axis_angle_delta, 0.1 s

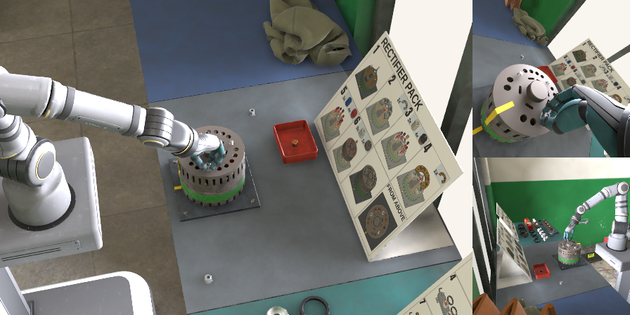R 430 -51 131, 0 0 -100, 96 29 0, 4, tips 13 32 104, 20 49 105, 5 48 104. Base. Camera 315 -1001 1279, 12 64 -76, 98 -21 -2

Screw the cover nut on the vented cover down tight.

position: 0.0 0.1 0.0; rotation: 0.00 -0.01 -1.00 5.0; gripper: 0.0; thumb: 0.1 1.6 -0.6; index: -0.2 -0.6 -0.2; middle: 0.0 -0.7 -0.3
